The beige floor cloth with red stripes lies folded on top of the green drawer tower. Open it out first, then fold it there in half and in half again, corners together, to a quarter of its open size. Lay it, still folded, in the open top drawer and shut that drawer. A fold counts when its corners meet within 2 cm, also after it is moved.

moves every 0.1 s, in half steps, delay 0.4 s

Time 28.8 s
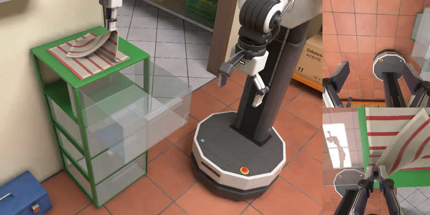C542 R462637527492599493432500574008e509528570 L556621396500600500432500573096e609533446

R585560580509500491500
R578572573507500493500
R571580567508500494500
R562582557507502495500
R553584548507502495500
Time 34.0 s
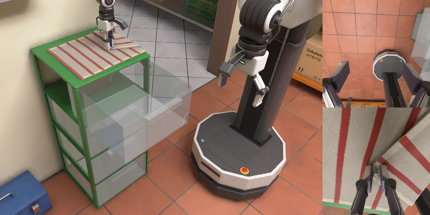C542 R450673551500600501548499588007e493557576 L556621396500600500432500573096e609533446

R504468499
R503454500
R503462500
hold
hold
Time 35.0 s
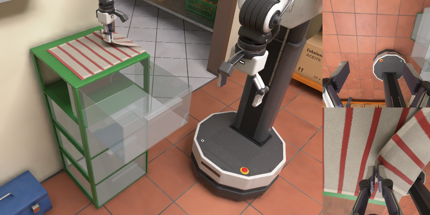C542 R450666551500600501548499588005e494551579 L555621396500600500432500573096e609533446

R517422552511482495500
R521418573514478495500
R527428595515478494500
R532446612516478491500
R533472624518478490500
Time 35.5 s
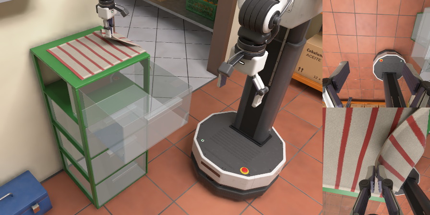C542 R450659555501600504543496590005e495548583 L555621396500600500432500573096e609533446

R534496625516478491500
R534520625516478491500
R533538621516480491500
R531556610516482491500
R529570597515482490500
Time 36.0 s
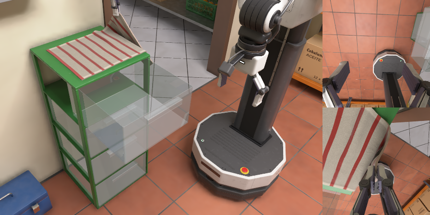C542 R458646585505598517522482596005e501544618 L556621397500600500432500573096e609533446

R525578578513484491500
R521578561511488495500
R515568546508492497500
R513552532506494498500
R510528518
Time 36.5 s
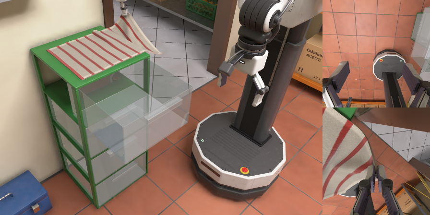C542 R464662611509595529504471596005e505565642 L556621397500600500432500573096e609534445

hold
R504496502500500500500
hold
R504496502
hold
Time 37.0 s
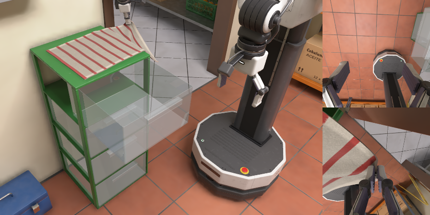C542 R466674618510594533499467594005e503568640 L555621396500600500432500573096e609533445

hold
hold
hold
hold
hold
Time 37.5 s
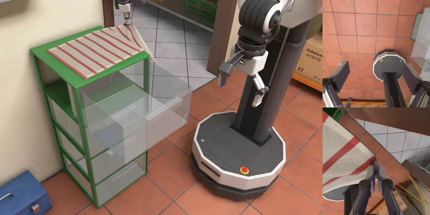C542 R466673618510594533499467594005e503568640 L556621396500600500432500573096e609533445

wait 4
R497470492497508507500
R489444484493516515500
R483434480492520520500
R485436481494520519500
R483436483494520519500
R478432476491522518500
R466420465489530522500
R452406453488536528500
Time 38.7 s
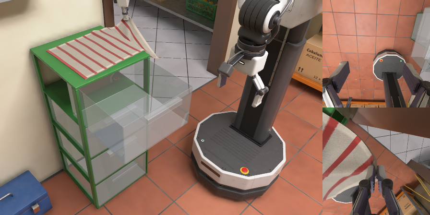C542 R463664614504596528513472595005e510576651 L556621397500600500432500573096e609533445

R441406436483538531500
R431414426480540531500
R421426418476540529500
R414438411475538527500
R409454408473538528500
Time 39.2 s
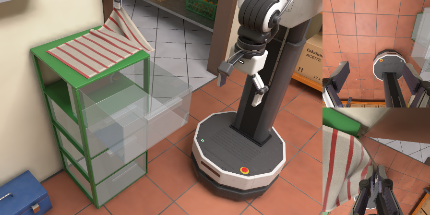C542 R454647607493597521537483591005e510569650 L555621397501600500432500573096e608534445

R406470404471538528500
R405488403468538527500
R408504403468538527500
R409522405467538526500
R413540410464536525500
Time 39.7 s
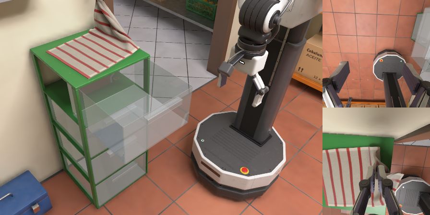C542 R431629583472596508570515570005e503539616 L555621396500600500432500573096e608533446

R418558418463536524500
R427568427464534522500
R438576436468528520500
R449580445473522517500
R461582459478516513500
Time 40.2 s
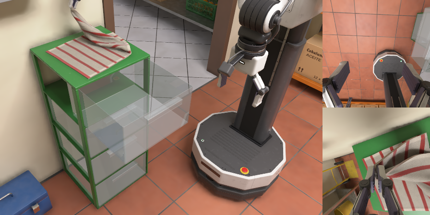C542 R409634561455589496581543539005e496545592 L556621396500600500432500573096e609533446

R472578466482512510500
R479568473486510508500
R485552481490508507500
R495528489495504506500
R502508496
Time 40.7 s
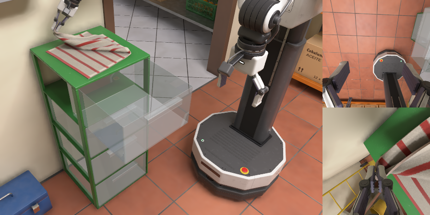C542 R392656545441580486580560505005e490575571 L555621396500600500432500573096e609533446

hold
R506494501498500501500
hold
hold
hold
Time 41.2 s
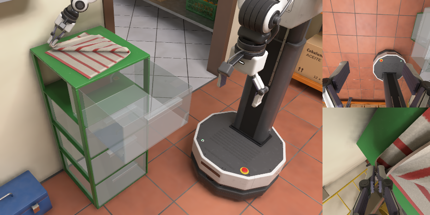C542 R389666541438577484578563498005e491587568 L556621396500600500432500573096e609533446

hold
hold
R508494501
R510494500
hold
hold
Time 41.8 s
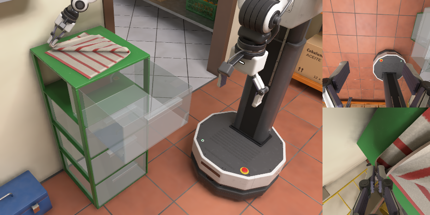C542 R389666541438577484578563498005e491587568 L556621396500600500432500573096e609533446

R506496501
hold
R503500498
R499510496501500504500
R498516490499500508500
R496518488499500508500
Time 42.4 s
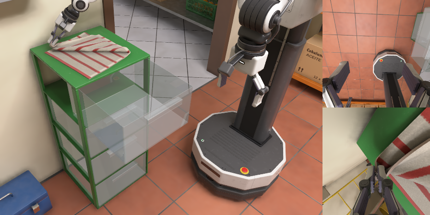C542 R389665541438577484578563498005e491586568 L556621396500600500432500573096e609533446

R493508490499500506519
R488494496
R491470501501498502526
R501450509504494502500
R522440524512486499500
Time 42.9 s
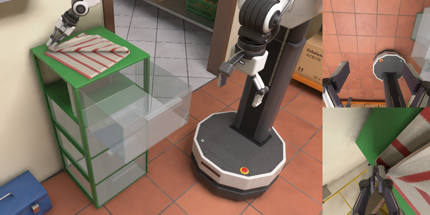C542 R387669539435574483575566498005e492595567 L556621396500600500432500573096e609533446

R549446539521474495500
R569454550526464492504
R577460561530456491500
R580464566535452490500
R580474566535450490500
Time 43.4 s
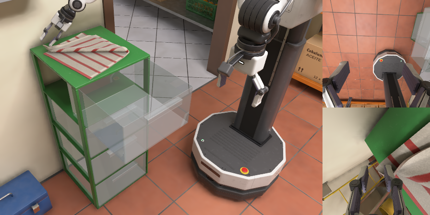C542 R385662540435574483575566503031e491588568 L555621396501600500432500573096e609533446

R579484564533448492500
R576496564530448494500
R575506565528448495503
R573514566528446495500
R571522563527444496504
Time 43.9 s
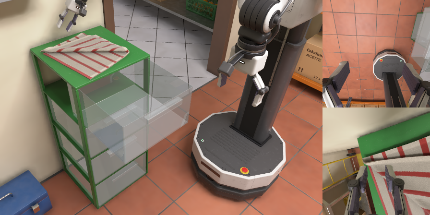C542 R403653555447583481568555548035e491559587 L556621397500600500432500573096e609533446

R567530558525444497500
R563534556523446498503
R556534549520452498500
R546528538515462497500
R529514521510478498500
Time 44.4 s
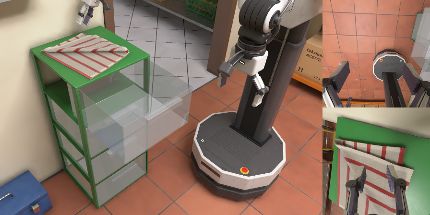C542 R420655571459589480537537585042e495553609 L556621397500600500432500573096e609533446

hold
hold
hold
R504500502500500500500
R497520502496496498500
